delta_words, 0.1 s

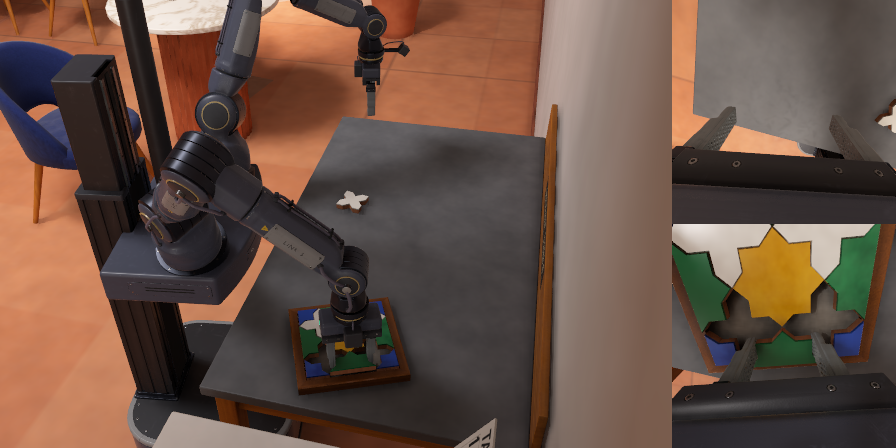R 0 1007 883, 0 100 0, 99 0 14, 62. L 72 881 1695, 1 100 1, -4 1 -100, 110. Base. Camera 1044, -2 61 79, 100 3 0

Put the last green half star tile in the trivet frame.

R down 3 away 1 close 11 L right 0 close 1 B500500500
